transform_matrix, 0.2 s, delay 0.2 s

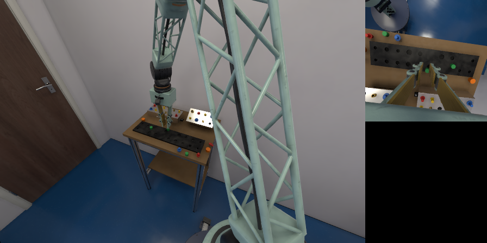R 700 46 982, 1 0 -100, 71 71 1, 24. Base. Head -21 39. Camera 60 179 1523, 72 -28 -63, -36 -93 0
matrix: -0.707 0.707 0.014 0.700 0.707 0.707 0.002 0.046 -0.008 0.012 -1.000 0.982; gripper: 0.024
base: 0.000 0.000 0.000
head: -0.367 0.682

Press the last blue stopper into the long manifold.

matrix: -0.707 0.707 -0.004 0.625 0.707 0.707 0.000 0.034 0.003 -0.003 -1.000 0.970
head: -0.365 0.683
